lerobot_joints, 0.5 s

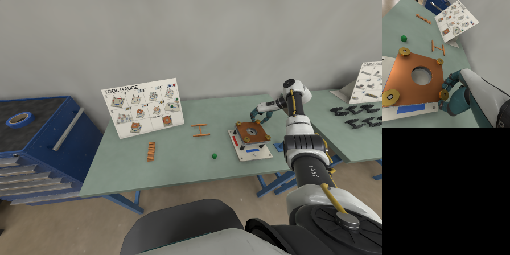R joints 48 43 50 66 -96 -76, 505 -515 965, 0 1 -100, 57 82 1, 29, tips 15 25 124, 24 69 126, 7 69 125, -10 40 66, -22 40 58. Torso joints 402. Base. Head -12 48. Camera 74 -22 1502, 65 -14 -75, -21 -98 0
{"j1.pos": 47.6, "j2.pos": 43.3, "j3.pos": 49.7, "j4.pos": 65.9, "j5.pos": -96.2, "j6.pos": -75.7, "grip.pos": 30, "thumb_x.pos": 15.0, "thumb_y.pos": 24.6, "thumb_z.pos": 124.3, "index_x.pos": 23.9, "index_y.pos": 68.8, "index_z.pos": 125.7, "middle_x.pos": 6.7, "middle_y.pos": 68.6, "middle_z.pos": 125.4, "ring_x.pos": -9.8, "ring_y.pos": 40.3, "ring_z.pos": 65.7, "little_x.pos": -21.6, "little_y.pos": 39.6, "little_z.pos": 58.5, "t1.pos": 402.3, "forward.pos": 0.0, "left.pos": 0.0, "turn_left.pos": 0.0, "pan.pos": -12.0, "tilt.pos": 48.0}

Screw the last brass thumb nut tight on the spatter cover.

{"j1.pos": 46.2, "j2.pos": 43.5, "j3.pos": 52.0, "j4.pos": 65.8, "j5.pos": -95.4, "j6.pos": -73.3, "grip.pos": 22, "thumb_x.pos": 14.9, "thumb_y.pos": 24.4, "thumb_z.pos": 123.8, "index_x.pos": 24.0, "index_y.pos": 59.0, "index_z.pos": 125.8, "middle_x.pos": 6.7, "middle_y.pos": 61.2, "middle_z.pos": 125.5, "ring_x.pos": -9.8, "ring_y.pos": 40.3, "ring_z.pos": 65.7, "little_x.pos": -21.1, "little_y.pos": 38.8, "little_z.pos": 59.1, "t1.pos": 402.3, "forward.pos": 0.1, "left.pos": -0.1, "turn_left.pos": 0.0, "pan.pos": -12.0, "tilt.pos": 48.0}
